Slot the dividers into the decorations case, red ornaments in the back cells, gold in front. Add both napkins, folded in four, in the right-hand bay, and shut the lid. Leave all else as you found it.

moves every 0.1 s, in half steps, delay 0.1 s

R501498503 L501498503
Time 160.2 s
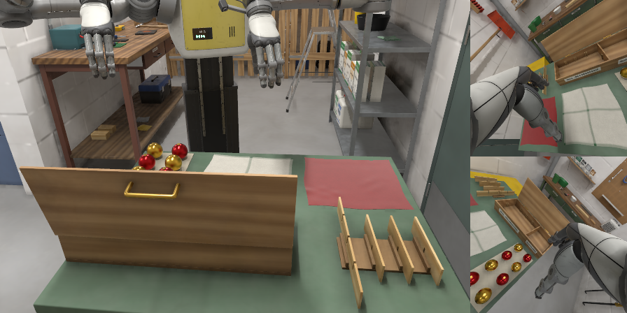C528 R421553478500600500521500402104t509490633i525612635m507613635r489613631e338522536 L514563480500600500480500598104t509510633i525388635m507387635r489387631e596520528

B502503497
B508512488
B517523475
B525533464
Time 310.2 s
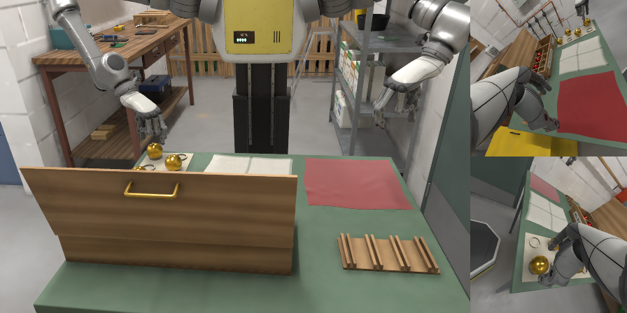C528 R434616505501600500583499444040t512512634i516589635m507547580r489543571e367506560 L592584450500600500594500535068t512491634i526407636m507407635r489456571e666505523

R502536501
R502532501
R502522501
R501510503
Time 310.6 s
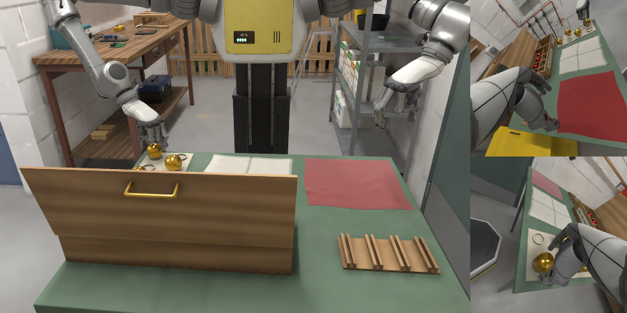C528 R434623505500600501583500444040t512512634i516589635m507547580r489543571e366513557 L592584450500600500594500535068t512491634i526407636m507407635r489456571e666505523

R501502503
hold
Ri500499500
Rt500504500i500495500
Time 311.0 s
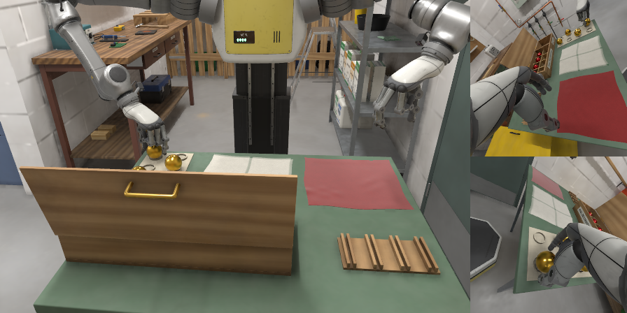C528 R434624505500600500583500444040t512512634i516589635m507547580r489543571e366514557 L592584450500600500594500535068t512491634i526407636m507407635r489456571e666505523

hold
Ri500495500
Ri500495500
Rt500501500i500495500
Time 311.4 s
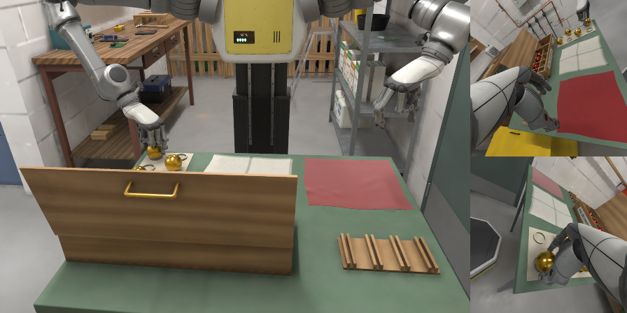C528 R434624505500600500583500444033t513516634i516583635m507547580r489543571e366514557 L592584450500600500594500535068t512491634i526407636m507407635r489456571e666505523

Rt500502500i500495500
Rt500503500i500495500
Rt501504500i500495500
Rt500501500i500498500
Rt500505499i501494499m500500499r500500499
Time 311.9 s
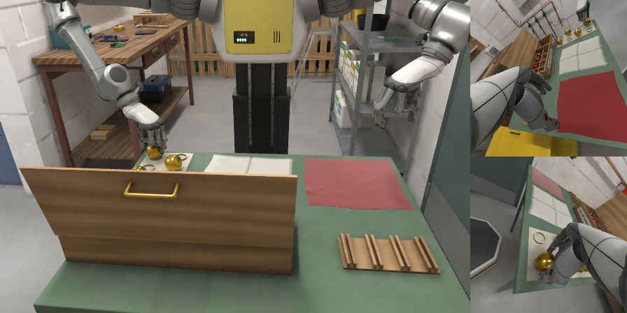C528 R434624505500600500583500444030t513517634i516579636m507547580r489543571e366514557 L592584450500600500594500535068t512491634i526407636m507407635r489456571e666505523

Rt500510499i501490498m500500497r500500497
Rt500512498i501488497m500500496
Rt501513498i501487497r500500497
Rt501513498m500500497r500500497
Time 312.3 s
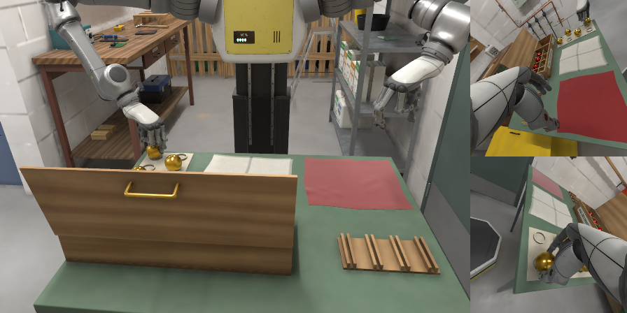C528 R434624505500600500583500444028t513518634i516578635m507547576r489543568e366514557 L592584450500600500594500535068t512491634i526407636m507407635r489456571e666505523

Rt501513498m500500497r500500497
Rt501512498i502488498m500500497r500500497
Rt501512498m500500497r500501497
R501480503t501512499m500500497r500501497
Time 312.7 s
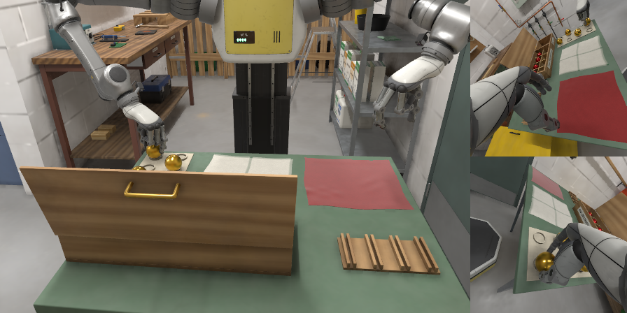C528 R434624505500600500583500444028t513518634i517578635m507547573r489544564e366514557 L592584450500600500594500535068t512491634i526407636m507407635r489456571e666505523

R500456500t500512499m500500497r500501497
R500430496t501512499m500500497
R502416492t501513498m500501498r500501498e510428511
R509418482500502500500t501513498m500501498e513436502
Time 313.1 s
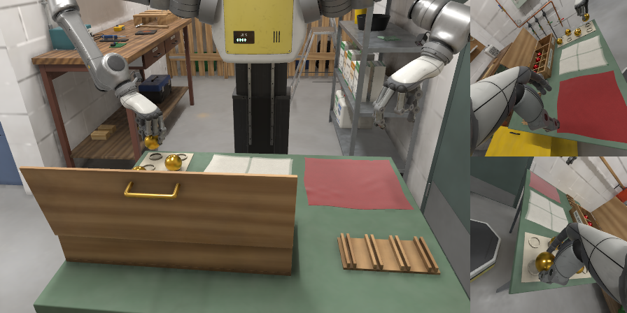C528 R434611503500600500583499444028t513518634i517578635m507547569r489545561e367502559 L592583450500600500594500535068t512491634i526407636m507407635r489456571e666504523

R518434471502504501500t501513498m500502499r500502499e515450478
R535458455503506499500t501512498e517464442
R551480440504508497500t501512498
R562492432502510496500t501512498
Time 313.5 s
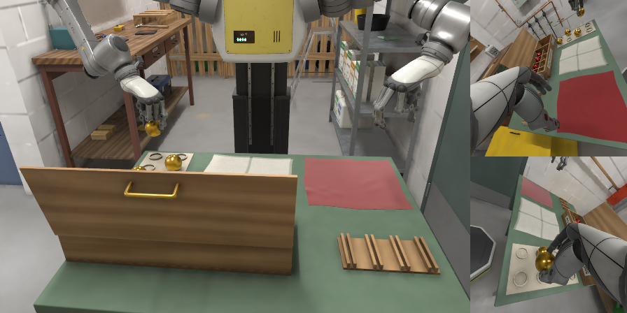C528 R441602494501600501580500441029t513518634i517578635m507549568r489547560e371494549 L592583450500600500594500535068t512491634i526407636m507407635r489456571e666504523

R565496429500510496500t501512498
R566496432500510496500t501512498
R567496435500512496500t501512499
R566496432500512496500t501512499
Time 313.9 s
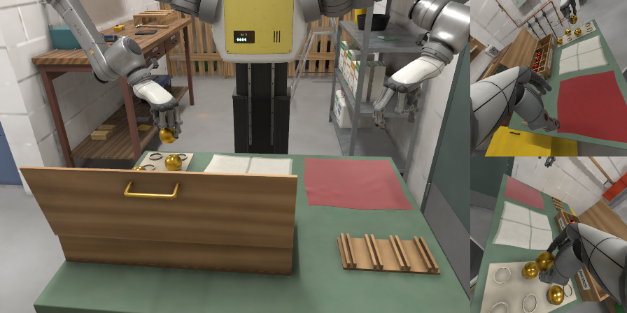C528 R453601481503600502576499435029t513518634i517578635m507549568r489547560e377493533 L592584450500600500594500535068t512491634i526407636m507407635r489456571e666504523

R566498432500512496500t501512499
R564498431500512496500t501513498
R567498430497512496500
R564498431497510496500
